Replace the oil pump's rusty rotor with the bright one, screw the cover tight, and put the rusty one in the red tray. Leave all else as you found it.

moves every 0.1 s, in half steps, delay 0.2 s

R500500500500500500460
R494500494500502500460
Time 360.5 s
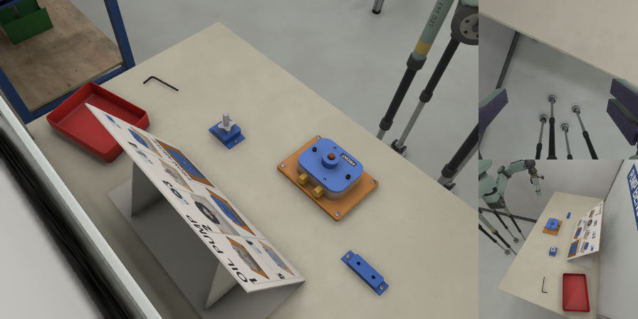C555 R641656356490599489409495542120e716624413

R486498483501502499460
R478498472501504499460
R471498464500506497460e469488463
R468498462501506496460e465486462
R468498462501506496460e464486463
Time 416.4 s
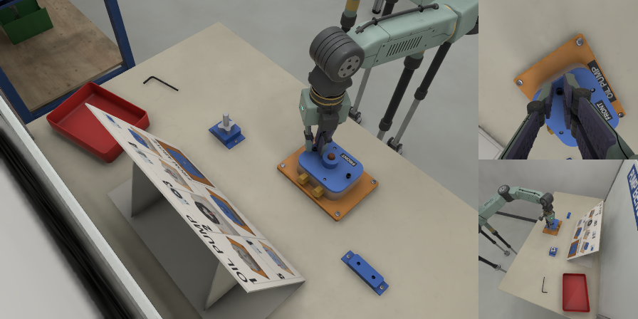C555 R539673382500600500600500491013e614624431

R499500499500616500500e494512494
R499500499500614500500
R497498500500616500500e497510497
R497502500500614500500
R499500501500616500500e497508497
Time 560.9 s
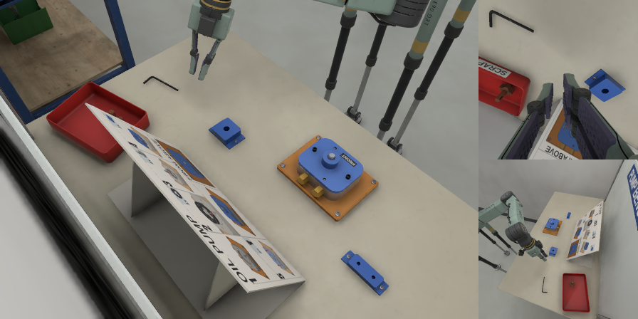C555 R472661430474594478597525495013e574619433

R444544543534408486500e394520537
R452542539527416482500e403522542
R462538532520432483500e420522539
R477530520510460490500
R490520507504482496500
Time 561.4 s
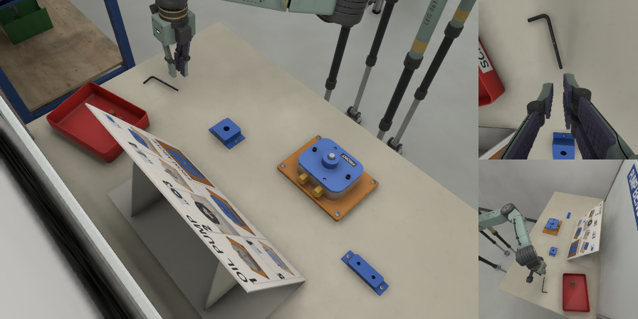C555 R458671440495600495572507569013e551623441

hold
R500502500
hold
hold
R499514499
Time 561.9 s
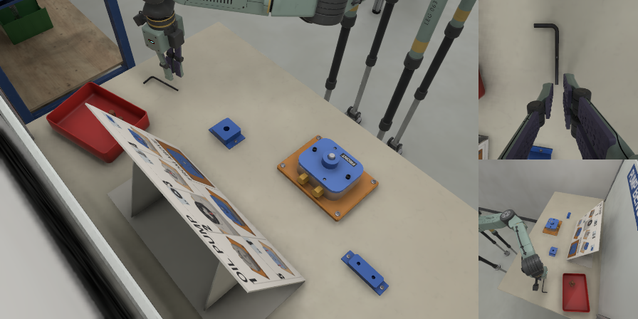C555 R455676443500600500558500582013e545626445

R496528499
R496536499
R497536500
R499532499
R499524499499500501500
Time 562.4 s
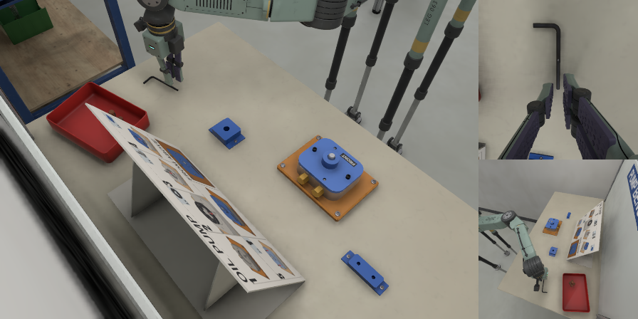C555 R454681443500600500558500581013e544629444

R500518500
R501514501
R500508500
hold
hold
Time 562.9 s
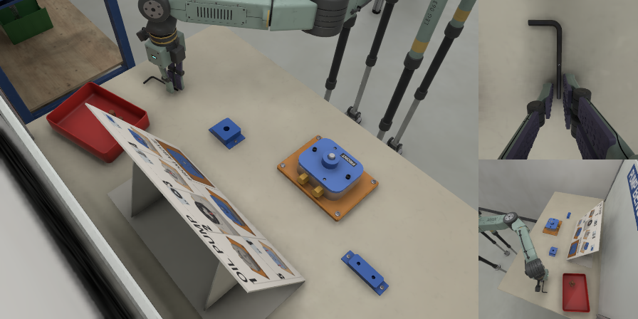C555 R454687443500600499558501581013e545632443

hold
R499504501500500500494
hold
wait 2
R499502499
R499500499
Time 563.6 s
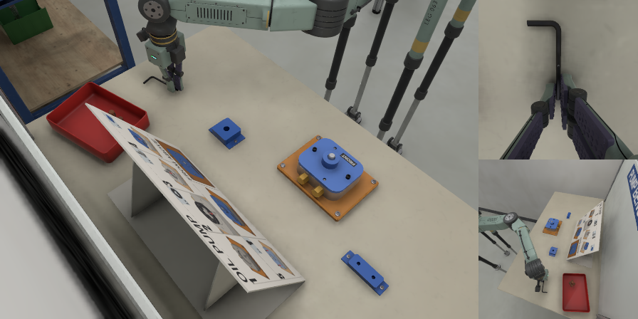C555 R454687443500600500558500582006e545632443

R499496499
R500496500
hold
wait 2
R500494500
R500484500e499484504
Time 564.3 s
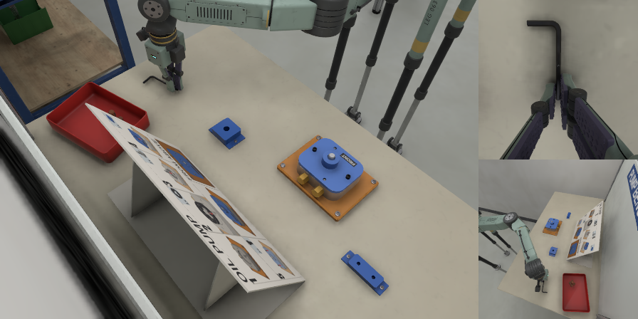C555 R454687443500600500558501582006e545632443

R503472497500502500500
R509462492
R521460479500502500500
R534464466500504500500
R551472452500506500500
